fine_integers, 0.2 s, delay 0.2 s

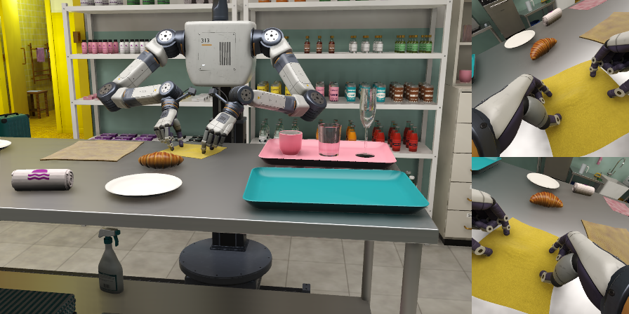R 490 -81 915, 9 33 -94, 96 -27 0, 29, tips 15 17 124, 15 78 125, 6 43 74, -10 40 66, -21 39 59. L 524 46 915, -10 -33 -94, -96 27 1, 28, tips 16 -16 125, 15 -76 125, 6 -43 74, -10 -40 66, -21 -39 59. Base. Camera 2134 417 1288, -96 -16 -24, -17 99 -1
48987,-8083,91480,-23154,-17527,-4068,2892,1547,1679,12409,1520,7794,12520,637,4348,7390,-957,4020,6574,-2148,3882,5920,52388,4563,91470,17204,-22627,2981,2818,1611,-1633,12451,1539,-7579,12517,569,-4323,7448,-980,-4048,6583,-2126,-3930,5934,0,0,0

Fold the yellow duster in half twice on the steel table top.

48334,-7849,91279,-23135,-17500,-3958,2109,1552,2093,12408,1532,7156,12523,633,4298,7375,-960,4023,6589,-2096,3960,5869,51790,4746,91177,17221,-22630,2996,1923,1489,-2280,12444,1451,-6954,12519,567,-4323,7458,-981,-4049,6590,-2103,-3932,5943,-1,-20,1
